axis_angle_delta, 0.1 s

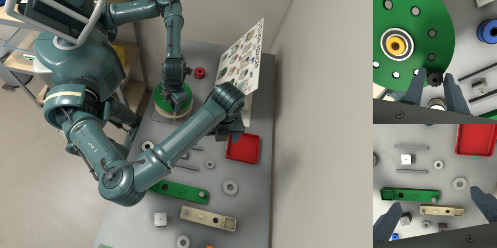R 464 -322 263, -1 0 -100, 100 -2 -1, 110. L 350 -93 132, 0 0 -100, 52 -85 0, 30. Base. Camera 330 -622 883, 7 50 -86, 100 -8 3

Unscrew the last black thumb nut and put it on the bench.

right position: 0.0 0.0 0.0
left position: 0.0 0.0 -0.1; rotation: 0.00 0.00 -1.00 26.5
base: 0.0 0.0 0.0
